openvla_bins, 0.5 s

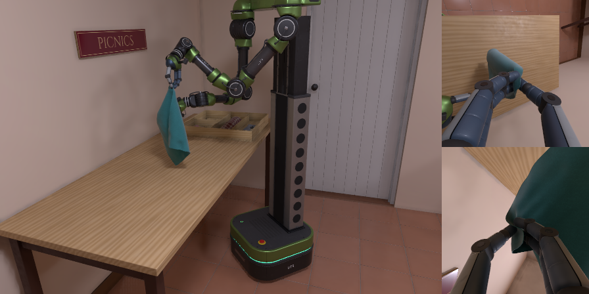R -313 -171 1819, -68 58 -46, 73 45 -51, 0, tips 0 -5 147, 12 5 148, -12 7 148. L -236 -302 1635, -2 99 -10, -57 -9 -82, 0, tips 0 6 146, 12 -1 147, -12 -5 148. Base. Camera 726, -3 -94 -34

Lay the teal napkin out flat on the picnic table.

113 107 129 187 117 118 0 128 128 128 128 128 128 128 128 128 126 148 115 136 148 145 0 128 128 128 128 128 128 128 128 128 128 128 128
